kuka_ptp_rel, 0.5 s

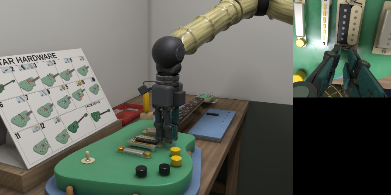R joints 117 43 56 115 -78 -69 -99, 665 -166 83, 0 0 -100, -29 -96 0, 16. Torso joints 636. Base. Camera 469 568 379, 32 -92 -24, -94 -33 0

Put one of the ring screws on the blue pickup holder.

PTP_REL {A1 -0.25, A2 0.21, A3 -0.45, A4 0.08, A5 -0.47, A6 0.44, A7 -0.09}
